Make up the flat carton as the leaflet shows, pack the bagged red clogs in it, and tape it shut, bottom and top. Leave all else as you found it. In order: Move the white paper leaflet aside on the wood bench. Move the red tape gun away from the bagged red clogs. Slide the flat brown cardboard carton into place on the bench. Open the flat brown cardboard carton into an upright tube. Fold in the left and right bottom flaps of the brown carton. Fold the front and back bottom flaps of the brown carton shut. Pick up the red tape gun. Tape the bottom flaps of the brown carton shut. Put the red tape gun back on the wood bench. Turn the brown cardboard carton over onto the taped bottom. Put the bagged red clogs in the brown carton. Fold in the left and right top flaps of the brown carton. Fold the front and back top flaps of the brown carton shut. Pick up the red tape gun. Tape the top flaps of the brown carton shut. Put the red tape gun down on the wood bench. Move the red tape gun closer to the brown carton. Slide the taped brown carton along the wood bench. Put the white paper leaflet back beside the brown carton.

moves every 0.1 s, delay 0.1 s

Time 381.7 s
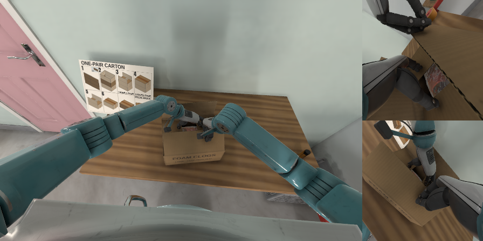C554 R528638326504597477484523596000t515549622i522546624m507550625e585598267 L511656355499598518400501491096t517507622i521394624m504394625e441584298 E504554

hold
Lt501500500
hold
hold
hold
hold
hold
Lt500500501
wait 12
Lm500499500
hold
hold
R500505505505499501500
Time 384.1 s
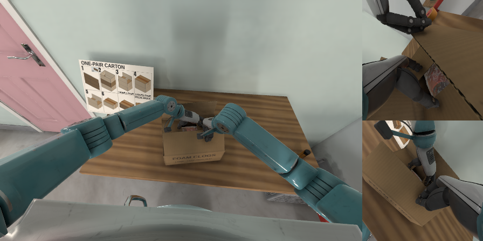C554 R528638327504597477484523596000t515549622i522546624m507550625e585598267 L511656355499598518400501491096t517507623i521394624m504394625e441584298 E504554

R500508510511498502500
R501509512515497503500
R501510512515497503500 Lm501499500
R500512509514497503500
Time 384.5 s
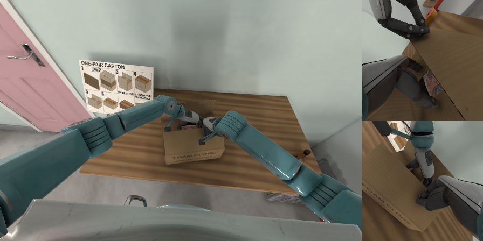C554 R529641331502600493481507598000t515549622i522546624m507549625e587599264 L511656355499598518400501491096t516507623i521394624m504393625e441584298 E504554

R500514506514497503500
R500516503513497503500
R500518501511497503500
R500519500509497503500
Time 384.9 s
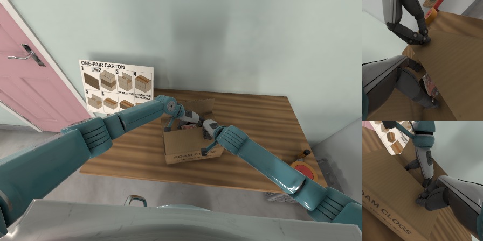C554 R528646334498599512477488597000t515549622i522546624m507549624e590601257 L511656355499598518400501491096t515507623i521394624m504393625e441584298 E504554

R501518499507497502500 L500499499499499500500m502499500
R500513498 L499480497499496501500t502500500
R500508498501499501500 L497460496499492503500
Rm498490495 L494450496498489503500
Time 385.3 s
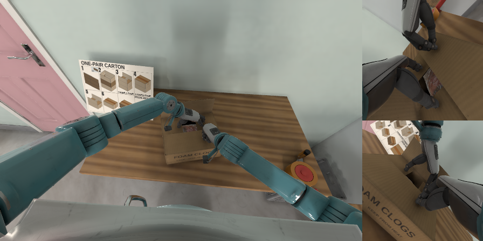C554 R528650334495598521474479594000t515549622i522546624m507549624e591603252 L511650354498598517401500487096t516507623i521394624m505393625e438583299 E504554

L493450496498487503500t499503500m499501500
R500506499 L491458496496485503500t498505500
L490466495495483502500
L489474496494482501500
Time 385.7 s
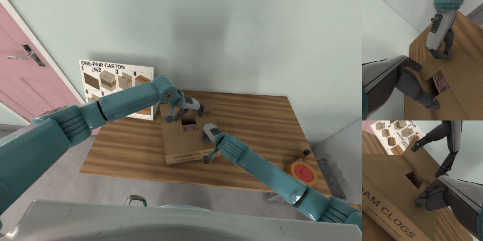C554 R528650334495598521474478594000t515549622i522546624m507549624e591603252 L507631352490599512406495467096t516511623i521394624m505393625e428577302 E504554

L489480496494482500500
L488484496494482500500
L488486496493483500500e493493502
L489487498493483500500
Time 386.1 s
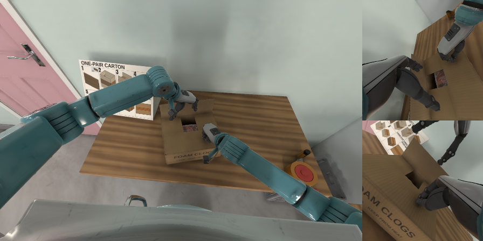C554 R528650334495598521474478594000t515549622i522546624m507549624e591603252 L502622349488599501418491444096t515512623i521394624m504393625e424575303 E504554

L490487501494482500500
L491490504495482500500
L492492510496482500500
L496496520497482500500
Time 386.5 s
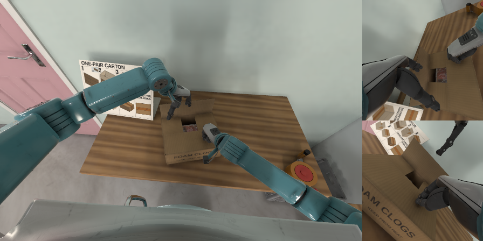C554 R528650334495598521474478594000t515549622i522546624m507549624e591603252 L498617349490599490435486425096t515512623i521394624m504393625e422573303 E504554

L500500529498483500500
L502511531499485501500
L502522526500488500500
L502532511500493500500
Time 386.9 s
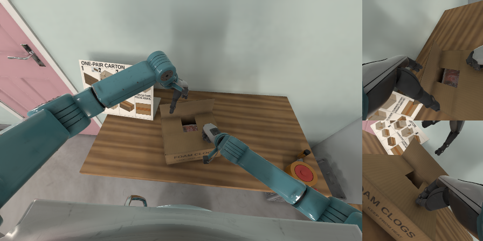C554 R528650334495598521474478594000t515549622i522546624m507549624e591603252 L498619360492599485455483413096t515512623i521394624m504393625e429572305 E504554

L501534496
L502524483501500500500
L502511474
L502509471502500499500
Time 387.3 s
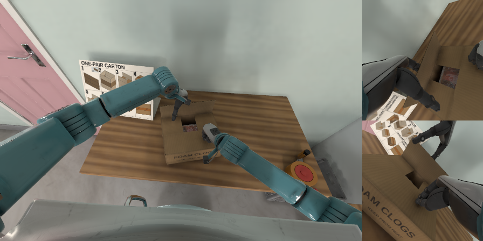C554 R528650334495598521474478594000t515549622i522546624m507549624e591603252 L499630357494599485458484411096t515512623i521393624m504393625e431577303 E504554

L502513471502500499500e486512490
L502517473502501499500i501505502e488512489
L502519476501501499500i501507503e492512489
L501514484500501500500i502509503
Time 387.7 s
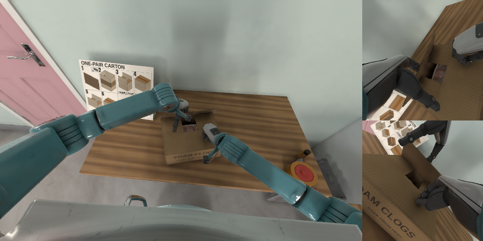C554 R528650334495598521474478594000t515549622i522546624m507549624e591603252 L499634347496599490458489410096t515512623i520389622m504393625e426582298 E504554

Li502509504
Li502510504
Li501511504
L500503498i501512504
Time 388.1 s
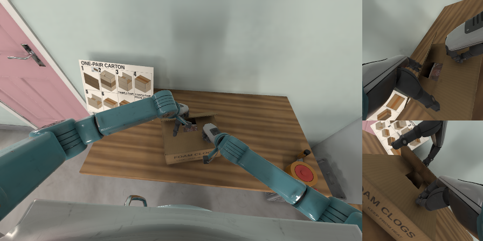C554 R528650334495598521474478594000t515549622i522546624m507549624e591603252 L500636344496599490458490410096t515512623i521390623m504393625e424584297 E504554

Li501512504
hold
Li501511504
Li500512504
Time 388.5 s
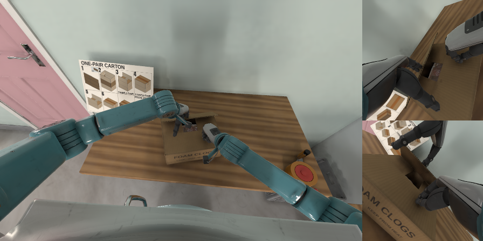C554 R528650334495598521474478594000t515549622i522546624m507549624e591603252 L500636344496599490458489410096t515512623i522392623m504393625e425584297 E504554

L500507497499499500500
L501516494501495500500
L501523491502494499500
L499526490502497499500i499506502
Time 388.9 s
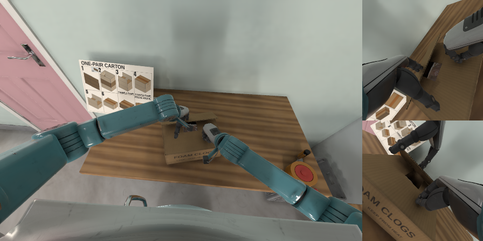C554 R528650334495598521474478594000t515549622i522546624m507549624e591603252 L501640343498600492462492408096t515512623i523398626m504393625e425586295 E504554

L498525492502499500500
L498523494503500500500i498503501
L498519496502500500500i498501500
L498512498i498500500
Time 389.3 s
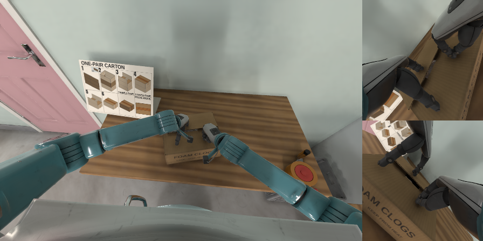C554 R528650334495598521474478594000t515549622i522546624m507549624e591603252 L501648340500600497463498407096t515512623i522400626m504393625e425591291 E504554

Li498498499
Li499497499
Li499497499m499502501
R501496500499499500500 L499494501499498501500i500495499
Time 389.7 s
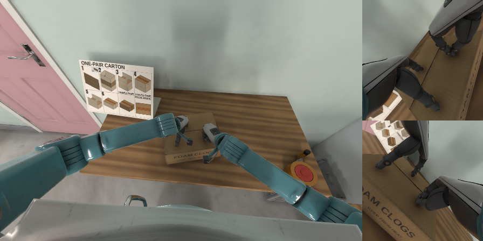C554 R528650335495598521474478594000t515549622i522546624m507549624e591603252 L501649340500600498464498407096t515512623i520400626m505392625e424592290 E504554

R504474504498498500500 L498475502500494500500i500494498m499503501
R507454507498497499500e518482520 L497458503501491500500e498490510
R511447507497496499500 L495451502501489500500i501497499e498487512
R520453506496498499500 L488451499500489500500m500499500
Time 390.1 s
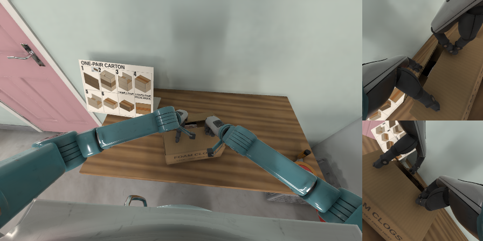C554 R530637336495598519471481594000t515549622i522546624m507550625e595599256 L500637340501600500472500404096t515512623i520393624m504395626e424590291 E504554

R532462506495501499500 L477455496500489500500i501501501
R542471506495503499500 L467462494500490501500
R549477505494505499500 L460469492500490501500
R552481505494506499500 L456474490500491501500
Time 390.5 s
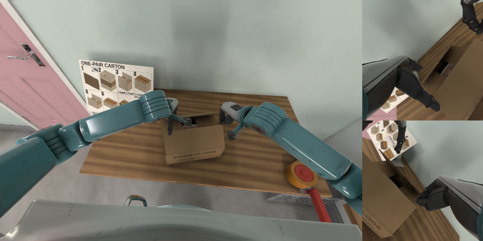C554 R545622338497599512473488595000t515549622i522546624m507550625e606589260 L489619338501600501488501401096t515512623i521395625m504394626e418586293 E504554

R552482505494506499500 L454477489499491500500e465488491
R552482505494506498500 L453478489499491500500e465486489
R552482505494506498500 L453477490500491501500e466485488
R543485504496504499500 L463480492500492501500
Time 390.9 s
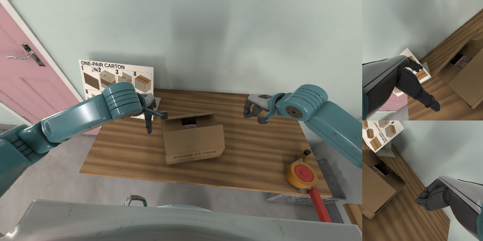C554 R568614340500600503481497598000t515549622i522546624m507550625e617579258 L470609334501600501501501400096t515512623i521396625m504394626e404581289 E504554

R522492502498502499500 L481489496
R506498501
hold
hold
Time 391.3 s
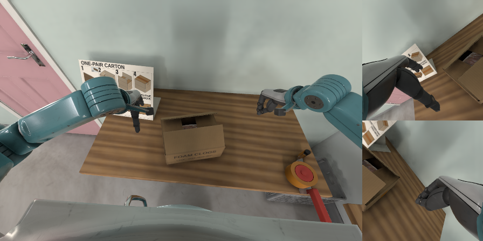C554 R576611340500600501484499599000t515549622i522546624m507550625e621574256 L463605332501600501507501400096t515512623i521396625m504394626e397578286 E504554

L499500500
B500499499
B503494492
B509483477
B515470460
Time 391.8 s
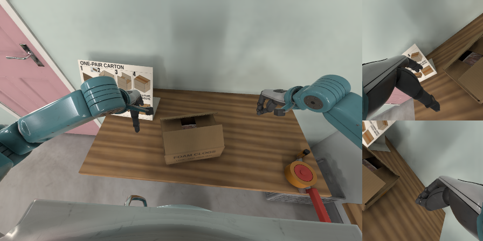C554 R576611340501600501484499599000t515549622i522546624m507550625e622574257 L463605332501600501507501400096t515512623i521396625m504394626e398578287 E504554

B520459446
B522453438
B523451435
B522453438
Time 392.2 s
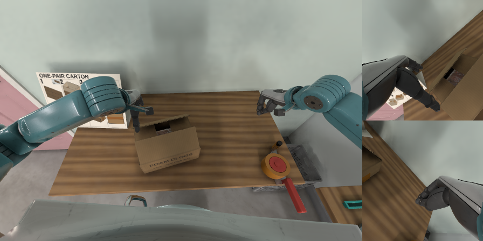C554 R576611340501600501484500599000t515549622i522546624m507550625e621574256 L463605332501600501507501400096t515512623i521396625m504394626e397578286 E504554

B519459446
B515469459
B509482475
hold
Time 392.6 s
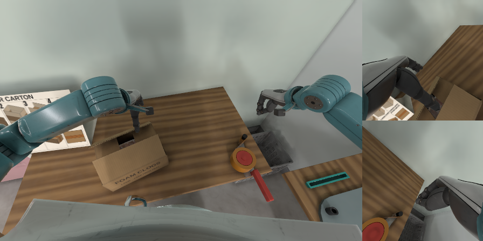C554 R576611340500600501484499599000t515549622i522546624m507550625e620574256 L462605332500600500507500400096t515512623i521396625m504394626e396578286 E504554

hold
hold
hold
hold
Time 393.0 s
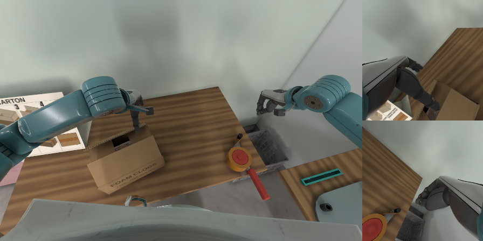C554 R576611340501600501484499599000t515549622i522546624m507550625e622574257 L463605332501600501507501400096t515512623i521396625m504394626e398578287 E504554

hold
hold
hold
hold
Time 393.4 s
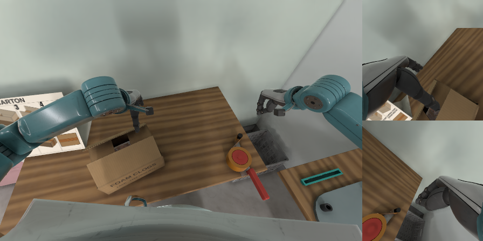C554 R576611340501600501484499599000t515549622i522546624m507550625e621574256 L463605332501600501507501400096t515512623i521396625m504394626e397578286 E504554

hold
R500504500e498507500 L500504500e505513496
R500511500e496518499 L500511500e512533491
R500517500e495526500 L500517500e517546489
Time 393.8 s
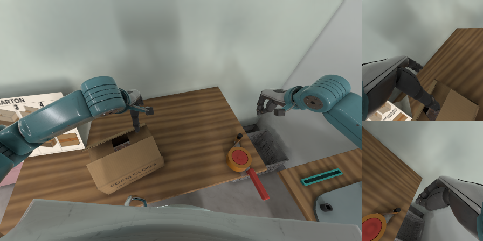C554 R576611340501600501484499599000t515549622i522546624m507550625e620574256 L463605332501600501507501400096t515512623i521396625m504394626e397579286 E504554

R500517500e496527500 L500517500e519546489
R500510500e496520500 L500511500e521538489
Re496510500 Le517524490
hold
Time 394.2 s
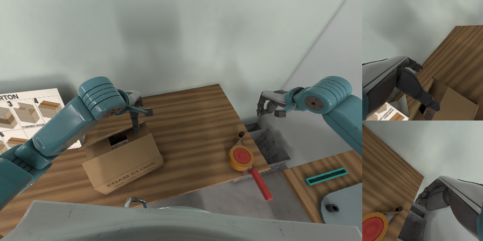C554 R576611339501600500484500599000t515549622i522546624m507550625e619578255 L463604331501600500506500400096t515512623i521396625m504394626e405591279 E504554

hold
hold
hold
Rt508491502i499508502m498509500
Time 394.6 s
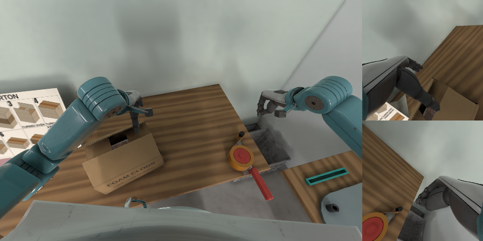C554 R576611339501600501484499599000t515549622i522546624m507550625e618579255 L463605331501600501507501400096t515512623i521396625m504394626e407593278 E504554

Rt512479504
Rt511469506i498508502m498509500
Rt510463507i498508501m499510500
Rt510463501i499508501m499510500
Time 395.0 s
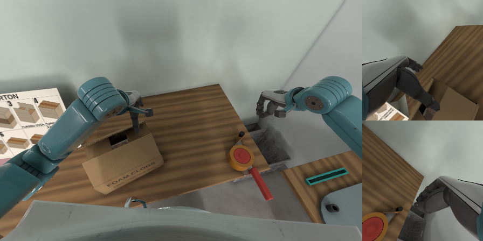C554 R576611339501600501484500599012t523529626i521554626m505559625e618579255 L463605331501600501507501400096t515512623i521396625m504394626e407593278 E504554

Rt510465496i500508501m499511501
Rt511466491i500508500m500513501
Rt512469488i500508500m500513501
Rt514478488i500508499m500513500
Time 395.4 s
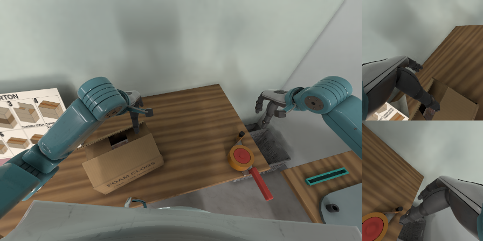C554 R576611339501600501484500599065t534487622i520563626m504572625e618579255 L463605331501600501507501400096t515512623i521396625m504394626e407593278 E504554

Rt512488491i501510500m500512500
Rt514495493i501511500
Rt514497493i501513500
R499502499499499500500i500513500
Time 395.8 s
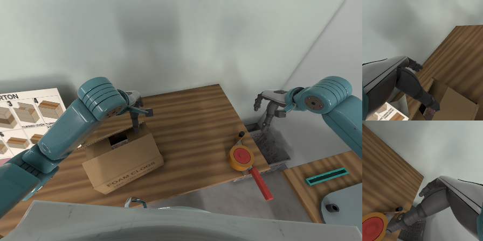C554 R576611339501600501484500599094t551472611i521575626m504586625e618579255 L463605331501600501507501400096t515512623i521396625m504394626e407593278 E504554

R493512494495495498500t512501495i500510499
R487523487490490497500t512501495
R483527483488487496500t512501495
R483527481488487496500t510501494
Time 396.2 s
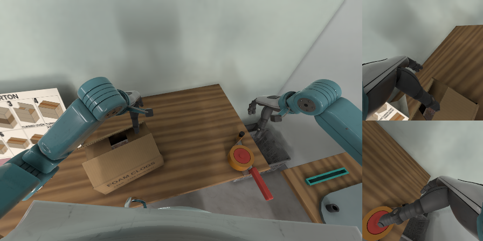C554 R573617335504600491474510596096t566475606i521586625m504586625e617580256 L463605331500600501507501400096t515512623i521396625m504394626e407593278 E504554

R483527479488487496500
R483527478488486495500t503495495
R485525478489486495500
R487523477489486495500
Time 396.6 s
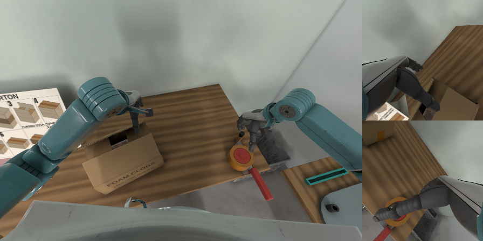C554 R566629325514596476457528586096t574474601i521587625m504586625e613582259 L463605331500600501507501400096t515512623i521396625m504394626e407593278 E504554

R489522477489487494500
R489521477489486494500
R491520477489486494500
R493520476489486494500
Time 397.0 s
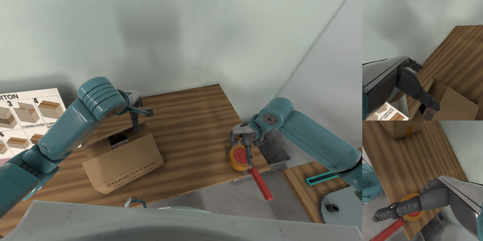C554 R561638315528589465444545570096t574474601i521587625m504586625e609585261 L463605331500600501507501400096t515512623i521396625m504394626e407593278 E504554

R496519477490487494500
R498518477490487494500
R500516477490486493500
R501515477490486493500
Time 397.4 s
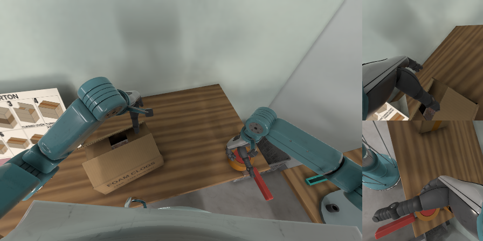C554 R561646305544580459437560550096t574474601i521587625m504586625e606588263 L463605331501600501507501400096t515512623i521396625m504394626e407593278 E504554

R504515479490487492500
R506515480490487492500
R508513482490486492500
R510512483490487492500
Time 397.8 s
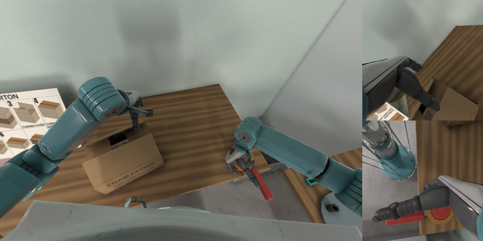C554 R563652296561568459437573527096t574474601i521587625m504586625e603589264 L463605331501600501507501400096t515512623i521396625m504394626e407593278 E504554

R511511484491487491500
R512510485491487491500
R514509487491488490500
R516508489491488490500
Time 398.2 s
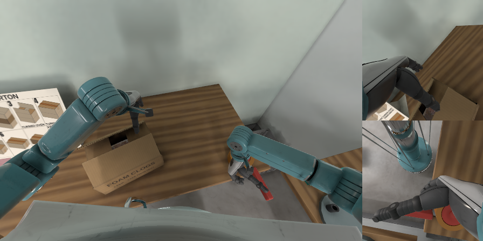C554 R569656289576553464444583504096t574474601i521587625m504586625e600591265 L463605331501600501507501400096t515512623i521396625m504394626e407593278 E504554

R518506491491488490500
R520505493491488489500
R519504495491488489500
R517506497491490490500
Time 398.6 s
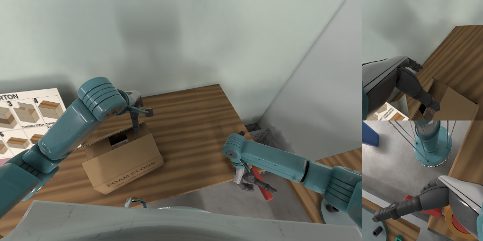C554 R577658286589536473459590484096t574474601i521587625m504586625e597592267 L463605331500600501507501400096t515512623i521396625m504394626e407593278 E504554

R513517499495494493500
R509528501
R506534501
R504533501
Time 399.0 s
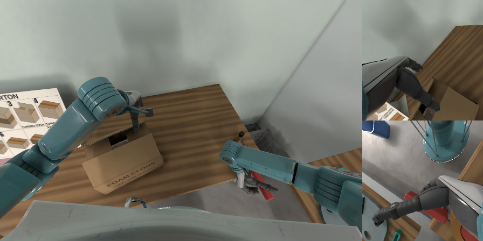C554 R583666286594526477468592475096t574474601i521587625m505586625e593594268 L463605331500600501507501400096t515512623i521396625m504394626e407593278 E504554

R503521500
hold
R500501500
hold
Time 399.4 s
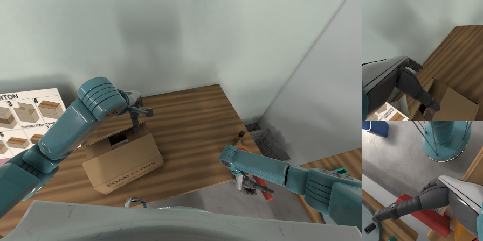C554 R584673286594527478468591475096t574474601i521587625m505586625e588596268 L463605331501600501507501400096t515512623i521396625m504394626e407593278 E504554

R502500501
R512500503
R522500506
R524500507
